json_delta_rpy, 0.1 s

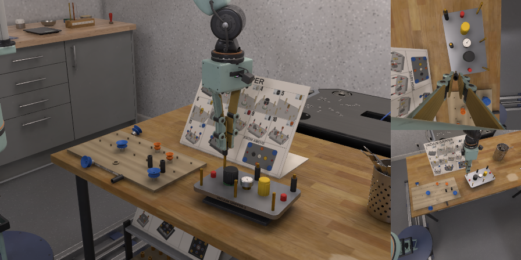R 821 425 144, 0 0 -100, -21 -98 0, 15. Base. Camera 1532 -523 650, -61 70 -37, 75 66 0

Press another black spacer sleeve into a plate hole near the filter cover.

{"arm": {"position": {"x": 0.2, "y": 0.0, "z": -3.0}, "grip": 0.04}}
